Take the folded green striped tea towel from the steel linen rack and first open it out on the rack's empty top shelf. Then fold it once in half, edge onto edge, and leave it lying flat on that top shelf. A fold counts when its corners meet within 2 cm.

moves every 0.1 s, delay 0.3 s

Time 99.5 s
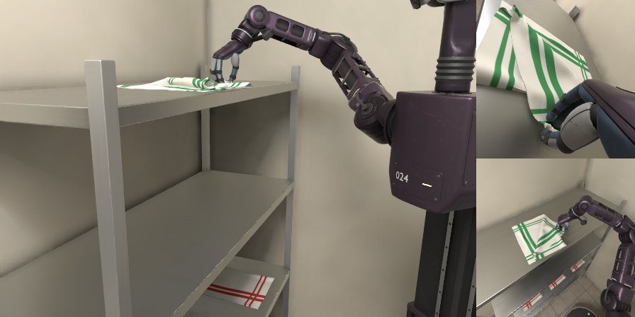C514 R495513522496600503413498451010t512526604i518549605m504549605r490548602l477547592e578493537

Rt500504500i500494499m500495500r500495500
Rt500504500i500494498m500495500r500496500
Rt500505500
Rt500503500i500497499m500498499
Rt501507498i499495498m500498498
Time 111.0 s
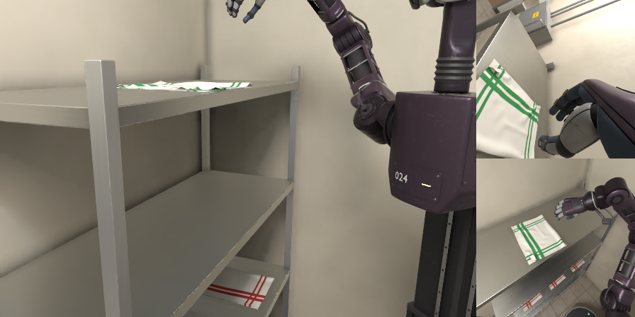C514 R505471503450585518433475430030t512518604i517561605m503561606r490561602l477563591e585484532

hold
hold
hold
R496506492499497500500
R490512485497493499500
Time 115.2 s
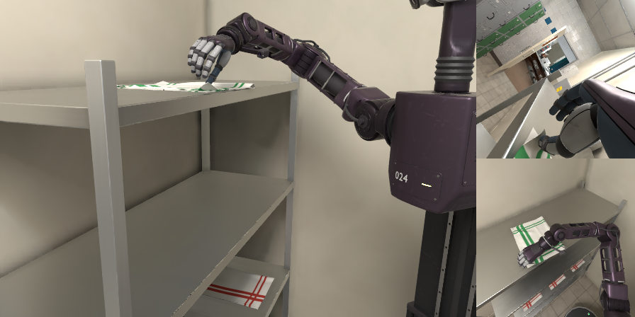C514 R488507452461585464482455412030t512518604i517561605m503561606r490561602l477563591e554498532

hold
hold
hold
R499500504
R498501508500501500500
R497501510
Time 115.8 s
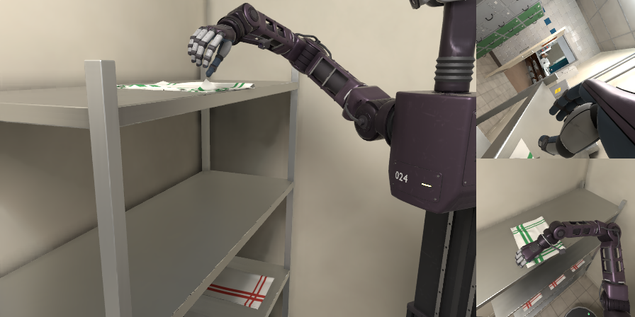C514 R488503451461585464482455413030t512518604i517561605m503561606r490561602l477563591e554495530

R496502510
R497504508
R498506505
R500508500500500500500
R501509496
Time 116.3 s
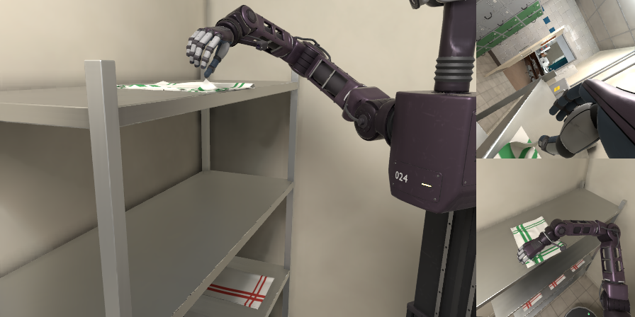C514 R486504455461585464482455413030t512518604i517561605m503561606r490561602l477563591e554498531

R502505492
R503501489
R504501487
R503502487
R503504488
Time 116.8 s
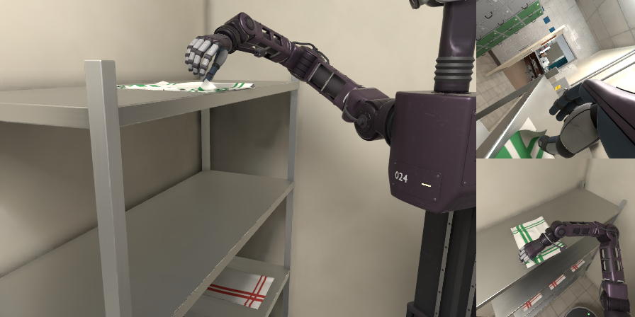C514 R486508456461585464481454413030t512518604i517561605m503561606r490561602l477563591e553500532

R503506490
R502504494
R501501497
hold
hold
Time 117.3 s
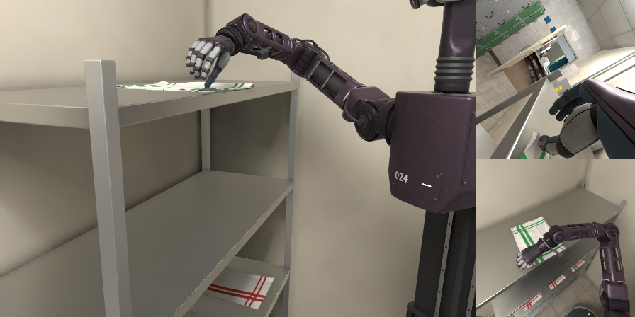C514 R487509450461585464481455413030t512518604i517561605m503561606r490561602l477563591e553498531

R501501498
R501503498
R501504499
R500504499
R500499498
R500499498
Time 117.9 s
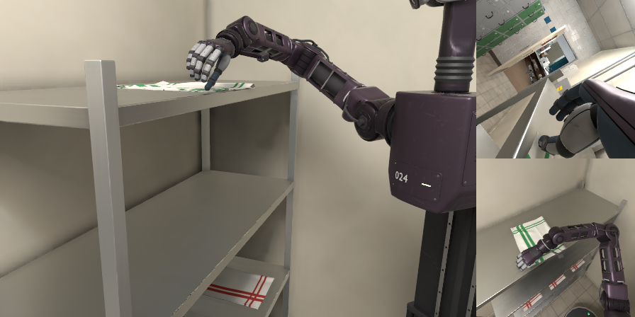C514 R487510449461585464481455413030t512518604i517561605m503561606r490561602l477563591e553498531

Rt501498500
Rt501499500
hold
Rt501499501
hold
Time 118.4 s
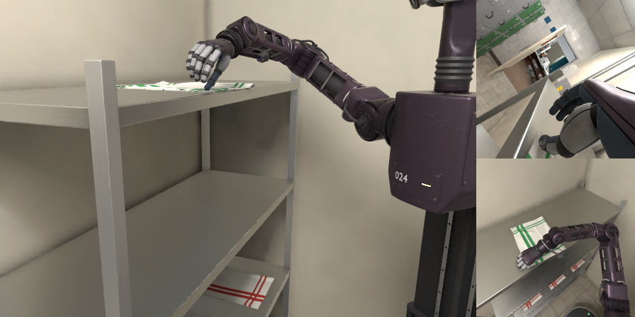C514 R487511449461585464481455413030t512519604i517561605m503561606r490561602l477563591e553498531

hold
Rt501498500
R500501499
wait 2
R501499499t501497501
R501490501
R501481503
R501477504t500499500
R501478504t500501499
R501486502
hold
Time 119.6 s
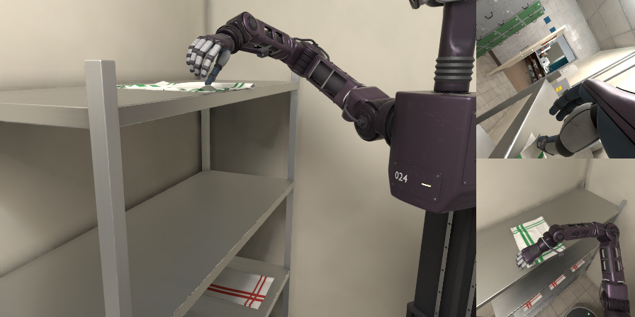C514 R487507451461585464481455413032t513516605i517561605m503561606r490561602l477563591e553497530

Rt499501500
hold
R501500499501499500500
R501502502505496500500
R500504505509493501500
R499506506512491501500
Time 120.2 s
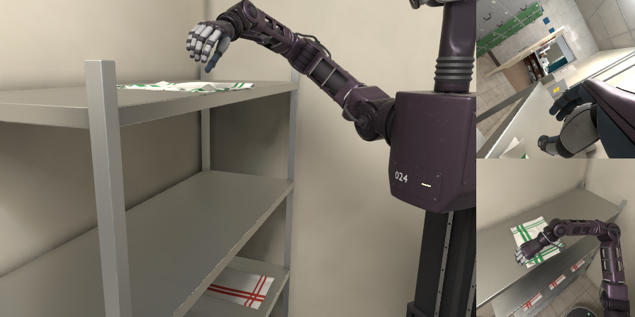C514 R487501452461585464481455413030t513518604i517561605m503561606r490561602l477563591e553495530

R499507507514490501500
R499507507514490501500
R500507507514490501500
R500508507514490501500
R500509506514490501500
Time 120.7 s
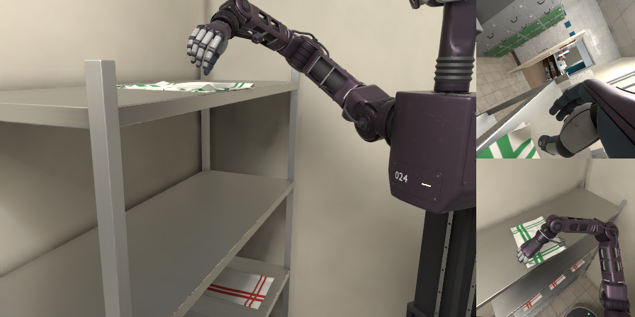C514 R487503456464589474494470405030t512518604i517561605m503561606r490561602l477563591e551493527

R501512500509494500500
R502514493503498500500
R502510494
hold
hold
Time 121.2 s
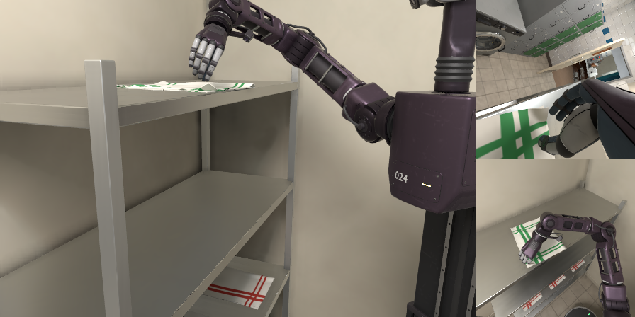C514 R486509460465593489511492401030t512518604i517561605m503561606r490561602l477563591e547490522

hold
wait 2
R501501498
R501503499
R501504499
R501504499
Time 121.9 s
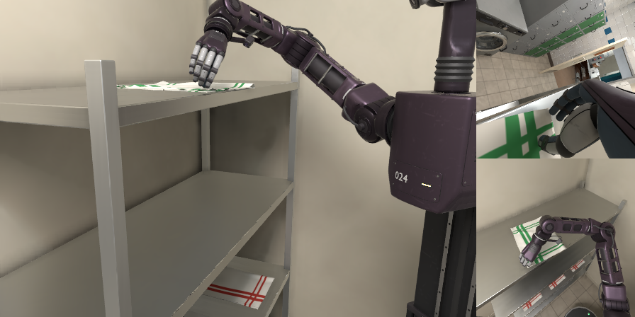C514 R487511458465593489511492401030t512518604i517561605m503561606r490561602l477563591e547491522

R501504499
R501499499
R500499498t502499500
hold
Rt501500500
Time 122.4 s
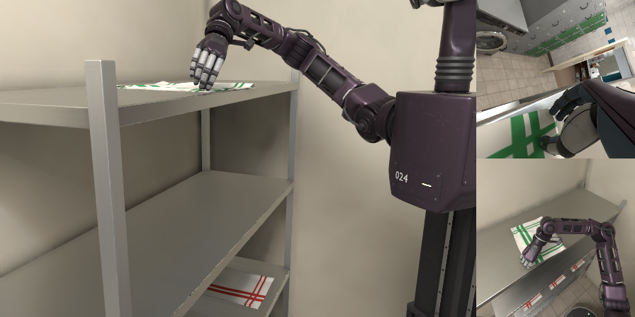C514 R487513458465593489511492401030t511519604i517561605m503561606r490561602l477563591e547492523

hold
hold
R501501499
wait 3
R500501499t501502500i500499500m500498499r500494500l500494500
R500502499t501508499i500496500m501497499
Rt502514497i500493499m501495499
Rt502514497i500493499m500496499r500498500l500497500
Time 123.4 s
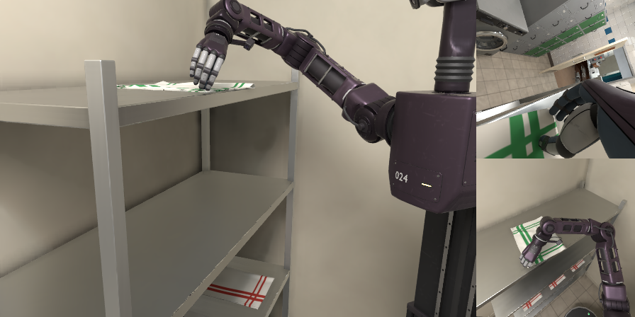C514 R487513458465593489511493401030t512518604i517561605m503561606r490561602l477563591e547492523

Rt501510497i500494498m500496499r500497500l500497500
Rt500503500i500497500m500497500r500497500l500496500
Rt500497501i500499500r500497500
R501501499t500495502i500501501r500498500l500498500
R501501499501500500500t500495502r500497500l500498500
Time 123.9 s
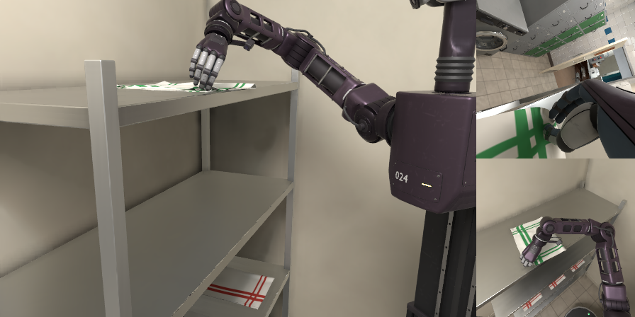C514 R487513458465593489511492401009t514533601i517553604m503555604r490554602l477556591e547492523

Rt499496502r500498500
Rl500498500
Rr500499500
Rm500499501
Rt500498501r500499500
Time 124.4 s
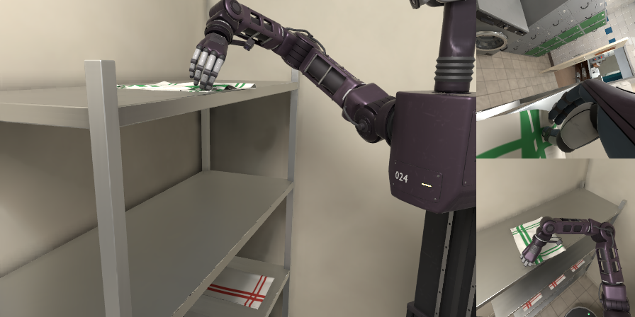C514 R487513458465593489511493401012t513529603i517552604m504553604r490550602l476552591e547492523

R500500499l501499500
Rr500499500
Rt501499500i501500501m500499500r500498500l500498500
Rt501500500
R501500499
Ri500499500m500499500
hold
Rt500501500r500499500l500499500
Rm500499500
Rt500499500i500501500m500501500r500501500l500501501
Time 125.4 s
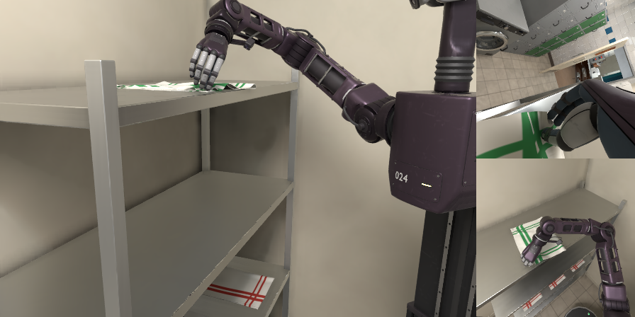C514 R487513458465593490511493401011t513528604i517552605m504551605r490546602l476548591e547492523

Rt500495500i500504500m500505500r500508500l499507501
Rt500491500i500508500m500509500r500510500l500513500
Rt500491500i500508500m500509500r500512500l500510500
R500500498t500492500i500508500r500509500l501508499
Rt501493501
Ri500502501l501503500
Ri500499501
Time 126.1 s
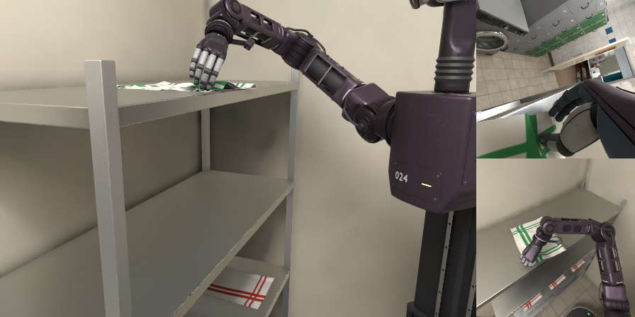C514 R487513459465593490511493401026t512521604i517559605m504560605r490558602l476560592e547492523

hold
Ri500499500
Rt502499500
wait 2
R501501497
R501502493t502500500
R501503490
R501503488
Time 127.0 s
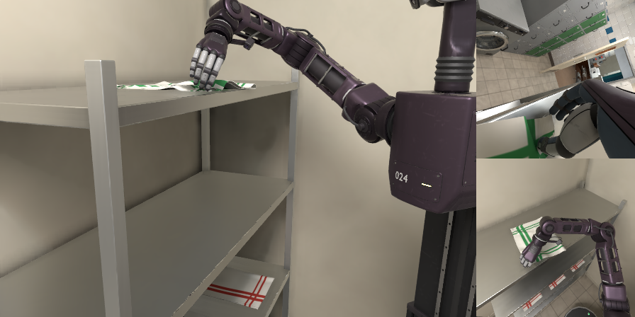C514 R487513458465593490511493401033t512516605i517561606m504561605r490562602l477563592e547492523

R500503488t503503500
R500503489
R500503491t504504500
Rt505505500
hold
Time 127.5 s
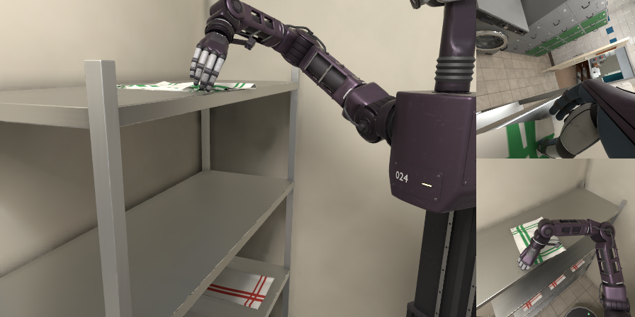C514 R487513454465593490511494401035t511514604i517561606m504561605r490562602l477563592e546490521

Rt505506500
hold
R500497498
R499489498t506505500
R499482502497503500500t502502500
R499479509493508500500t498498500
R499479514491512499500t497497500
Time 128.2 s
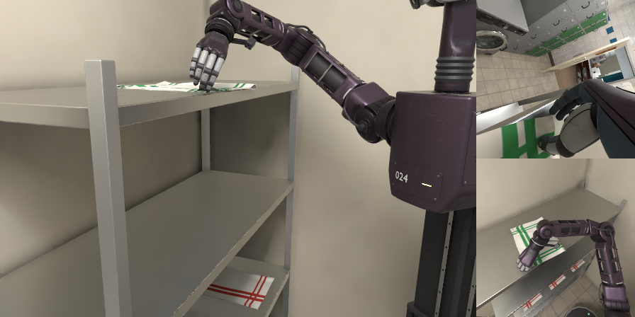C514 R487512453465593490511494401030t514519605i517561606m504561605r490562602l477563592e546489520

R499482516491513499500t497497500
R499485512492511499500
R499488508494509499500
R499493504496506500500
R500497501
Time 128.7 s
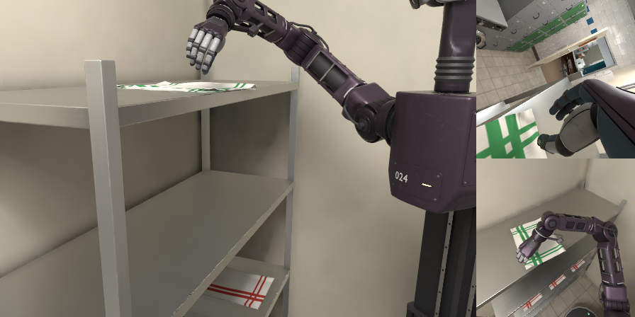C514 R486502458464592485496482402030t513518605i517561606m504561605r490562602l477563592e550490523

hold
hold
R500500499500501500500
R496500503500504500500
R492500508499507500500
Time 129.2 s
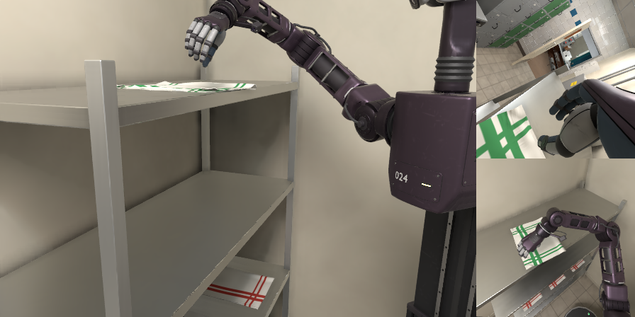C514 R485499461463591482487475404031t513518605i517561606m504561605r490562602l477563592e552491525

R486499514498511501500
R481499518497515501500
R478500521496517501500
R478500522497518501500e505497501
R478499522497518501500e505495499
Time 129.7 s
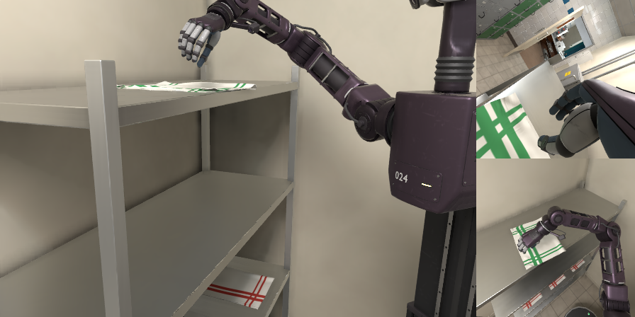C514 R480499466461591485474473407031t513518605i517561606m504561605r490562602l477563592e552491526

R477499521497518501500
R477499521497518501500
R477499522497518501500
R477500522496518501500
R478500521497518501500
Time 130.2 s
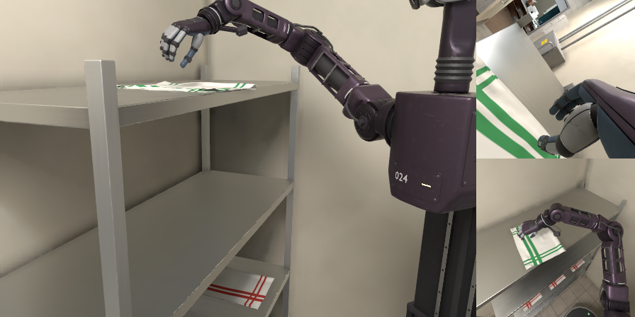C514 R467499479456590492446467422031t513518605i517561606m504561605r490562602l477563592e554490526

R478499521497518501500
R477499521497518501500
R477500521497518501500
R477501521497518501500e491490484
R478508521496517501500
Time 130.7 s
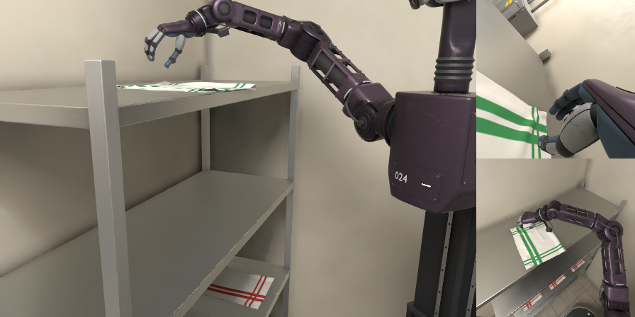C514 R454499491455589501424462447031t513518605i517561606m504561605r490562602l477563592e553486522

R480516520495515501500
R485520516495510502500
R491519510497506502500
R497511505498503501500
R501502500
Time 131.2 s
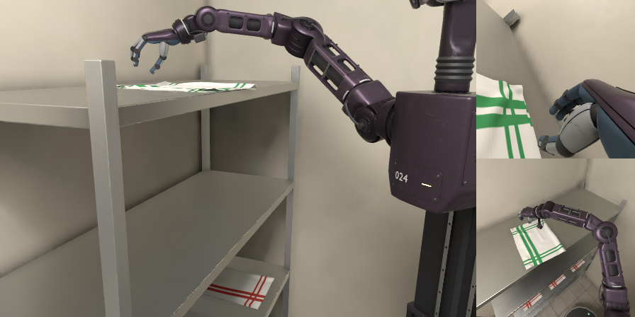C514 R442504503455589507413458475031t513518605i517561606m504561605r490562602l477563592e548483516

hold
hold
hold
R501500499
R501501499
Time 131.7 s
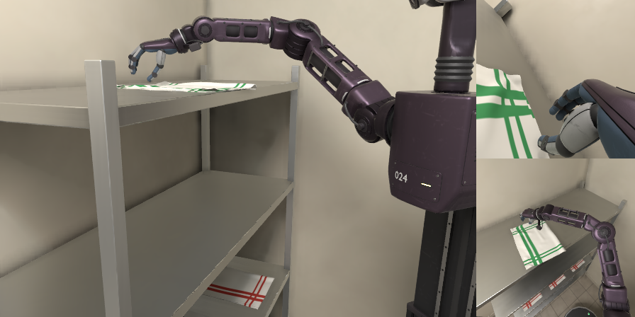C514 R441508505454589506412456479031t513518605i517561606m504561605r490562602l477563592e547484516

R501503499
R501504498
R501504498
R502504499
R502504499
R501504499
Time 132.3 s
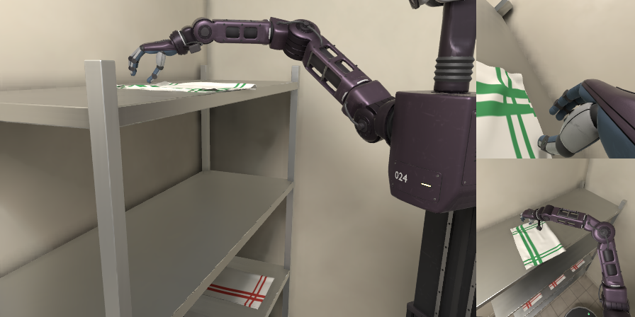C514 R440509506454589506412457479031t513518605i517561606m504561605r490562602l477563592e547485516

R501504499
R501499499
hold
hold
hold
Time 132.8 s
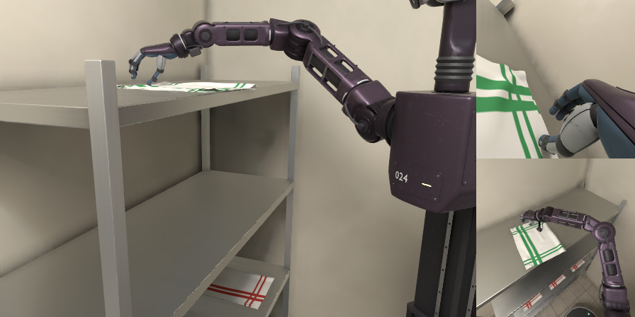C514 R441511506454589507412456479030t512519604i517561606m504561605r490562602l477563592e547485516

R502499498
hold
R500500499
R496500501
R492500503
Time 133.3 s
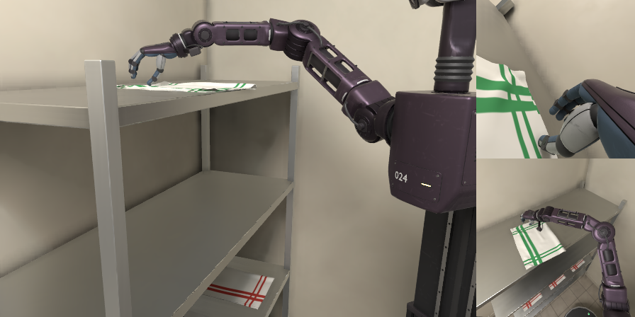C514 R440511506455589506412457479031t512518604i517561606m504561605r490562602l477563592e547485516

R490500504
R489500504
R489500504
R490500504
R491500504
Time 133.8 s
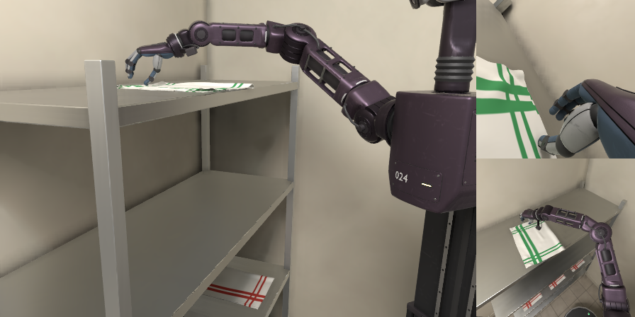C514 R437511507455589507412457479031t512518605i517561606m504561605r490562602l477563592e544487516

R491500504
hold
hold
Rt500498500
hold
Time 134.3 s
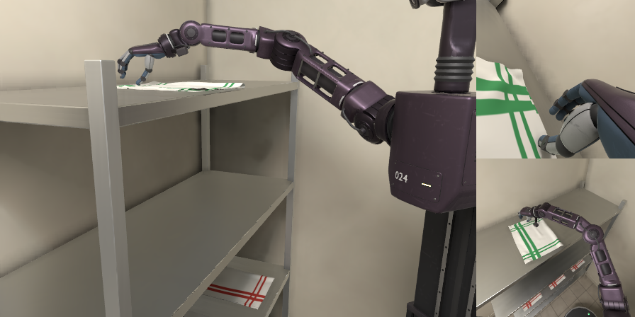C514 R431511510455589506412457479031t512518604i517561606m504561605r490562602l477563592e537492514

Rt501498500
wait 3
R503490498
R506480498
R515471497
R525468497502499500500t499500500
R537471498504498499500
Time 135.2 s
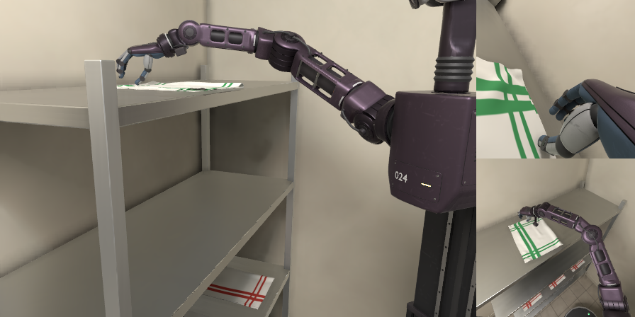C514 R431509510455589507412457479032t513517604i517561606m504561605r490562602l477563592e537492513

R545476499505498498500
R547480500505498498500t500501500e539485516
R546481499506497498500e538487513
R546481498506497498500
R546481498506497498500
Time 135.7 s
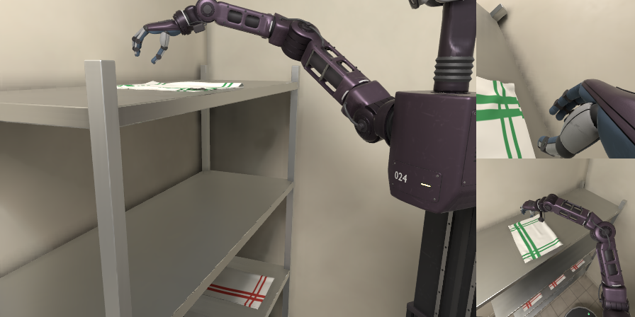C514 R445495509455589510412458475032t512517604i517561606m504561605r490562602l477563592e549484517

R546480498506497498500
R545480498506498497500
R546481498506498497500
R545481498506497498500e526503509
R545481498505497498500
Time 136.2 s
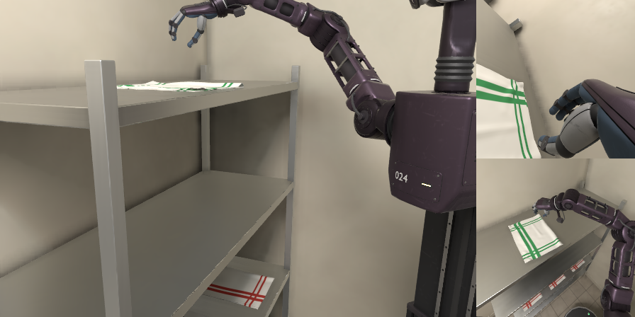C514 R470485510456588517413463467031t513518604i517561606m504561605r490562602l477563592e569479524

R544481498505497497500
R543481497506497497500
R540482496505498498500
R532486497504498498500
R522490498503498498500
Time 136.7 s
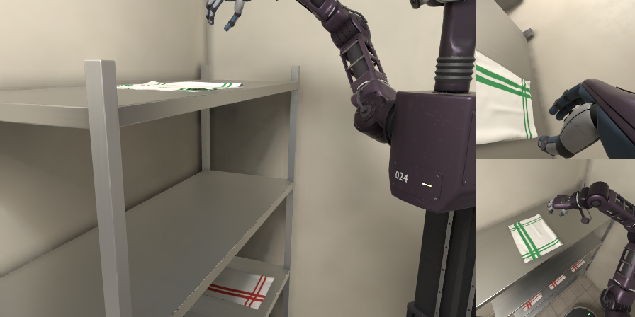C514 R494474511458587524414470459031t513518604i517561606m504561605r490562602l477563592e584479528

R510495499502499499500
R502499498
hold
hold
hold
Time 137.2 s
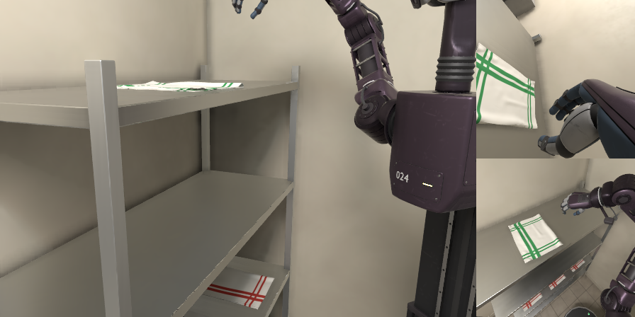C514 R509468510459587528415474454031t513518604i517561606m504561605r490562602l477563592e592479527

hold
R499500498
R498500498
hold
hold
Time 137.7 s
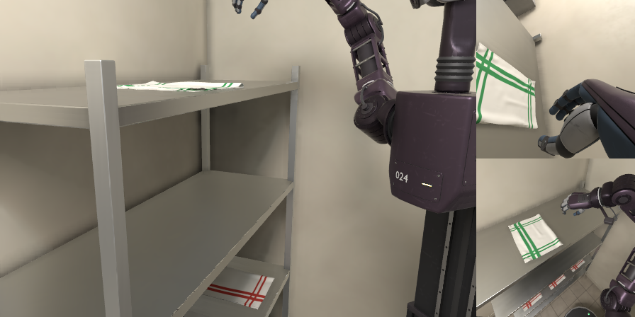C514 R509468510459587528415475454031t513518604i517561606m504561605r490562602l477563592e592479527

hold
hold
hold
hold
hold
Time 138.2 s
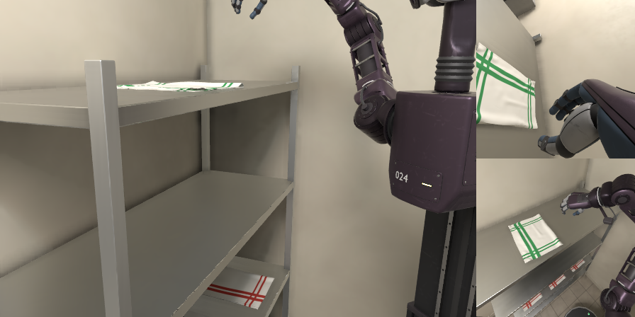C514 R509468510459587528415475454031t513518604i517561606m504561605r490562602l477563592e592479527

hold
hold
hold
hold
hold
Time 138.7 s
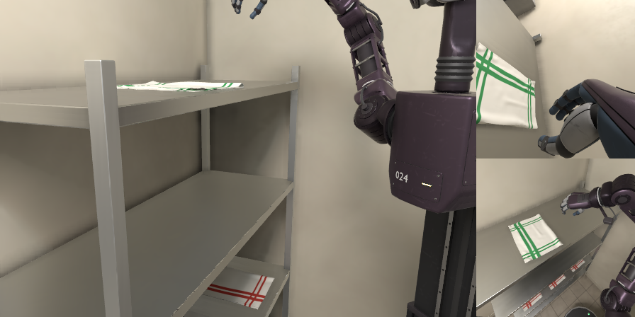C514 R509468510459587528415475454031t513518604i517561606m504561605r490562602l477563592e592479527

done
